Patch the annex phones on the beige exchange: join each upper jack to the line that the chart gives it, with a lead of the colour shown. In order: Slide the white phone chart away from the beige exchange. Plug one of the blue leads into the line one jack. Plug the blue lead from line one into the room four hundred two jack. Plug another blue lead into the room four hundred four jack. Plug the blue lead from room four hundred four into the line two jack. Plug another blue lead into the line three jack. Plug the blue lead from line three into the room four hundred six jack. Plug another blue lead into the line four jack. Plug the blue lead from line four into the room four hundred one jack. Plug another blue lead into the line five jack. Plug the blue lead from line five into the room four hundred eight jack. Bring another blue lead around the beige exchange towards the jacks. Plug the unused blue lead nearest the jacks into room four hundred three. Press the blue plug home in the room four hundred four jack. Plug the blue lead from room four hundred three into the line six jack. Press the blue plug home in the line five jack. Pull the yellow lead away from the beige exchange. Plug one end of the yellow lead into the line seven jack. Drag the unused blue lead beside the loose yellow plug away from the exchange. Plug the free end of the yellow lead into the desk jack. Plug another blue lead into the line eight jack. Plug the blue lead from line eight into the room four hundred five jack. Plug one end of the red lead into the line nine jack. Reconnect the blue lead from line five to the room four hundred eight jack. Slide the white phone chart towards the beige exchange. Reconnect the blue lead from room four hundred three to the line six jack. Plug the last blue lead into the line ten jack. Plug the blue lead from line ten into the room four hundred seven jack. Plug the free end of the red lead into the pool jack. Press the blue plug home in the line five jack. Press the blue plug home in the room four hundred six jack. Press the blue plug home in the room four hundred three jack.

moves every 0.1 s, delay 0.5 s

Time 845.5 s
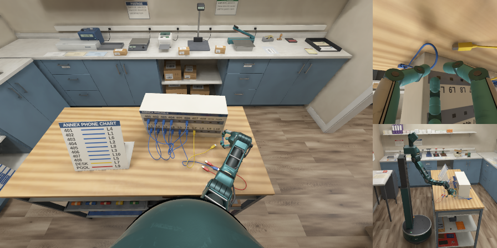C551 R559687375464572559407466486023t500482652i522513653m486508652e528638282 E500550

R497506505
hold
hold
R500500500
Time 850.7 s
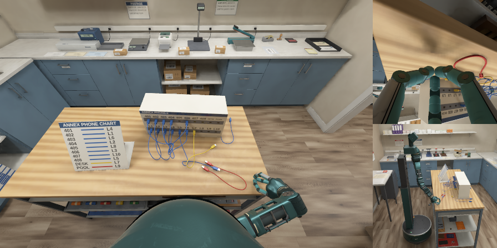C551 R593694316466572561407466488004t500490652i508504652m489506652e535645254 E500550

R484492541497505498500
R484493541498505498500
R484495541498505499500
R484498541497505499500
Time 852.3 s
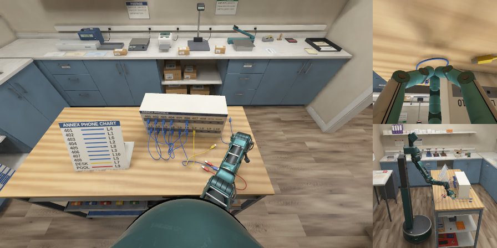C551 R571692373485581557406471517004t500490652i508504652m489506652e529635286 E500550

hold
R500504500
R499508500
R499509500
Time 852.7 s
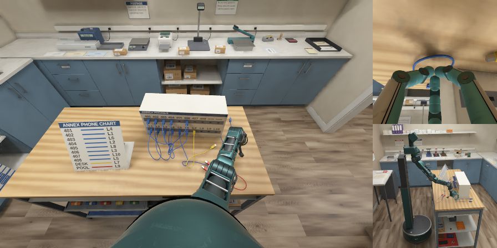C551 R569696381488582556406472521004t500490652i508504652m489506652e530627295 E500550

R500507499
hold
hold
hold
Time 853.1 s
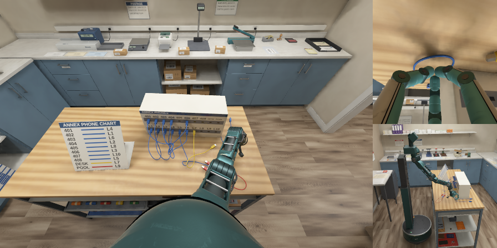C551 R569697381488582556407472521004t500490652i508504652m489506652e530627296 E500550

hold
R500501496
R500501490
R500501483500499500500
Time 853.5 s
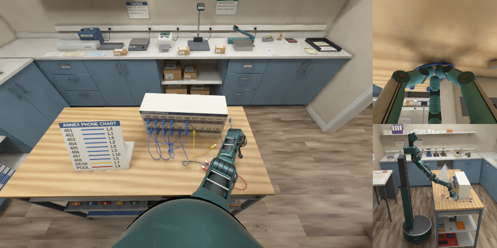C551 R569700381488582556407471521004t500490652i508504652m489506652e531626297 E500550

R500500479500498500500
R501500478
R502500480500498500500
R503500480500498500500
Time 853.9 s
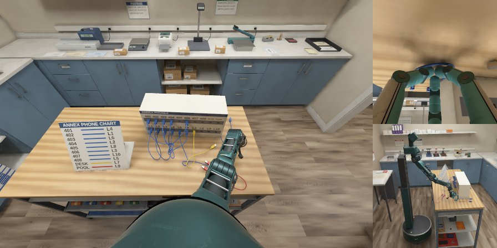C551 R569700380488582556407472521004t500490652i508504652m489506652e531627296 E500550

R504500480500498500500
R506500479500498500500
R506499480500497500500
R505499483
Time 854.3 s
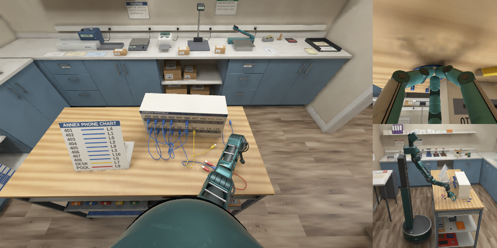C551 R570700372487582556406472520004t500490652i508504652m489506652e528634288 E500550

R503500489
hold
R501500499500499500500
hold
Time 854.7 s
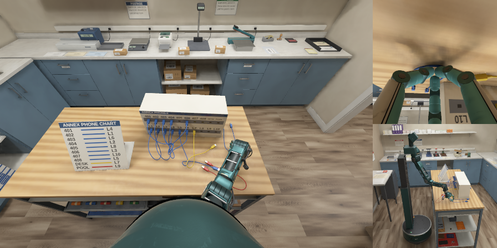C551 R572699363485582555405472517004t500490652i508504652m489506652e527639280 E500550

hold
hold
R501500498
R502500495500499500500
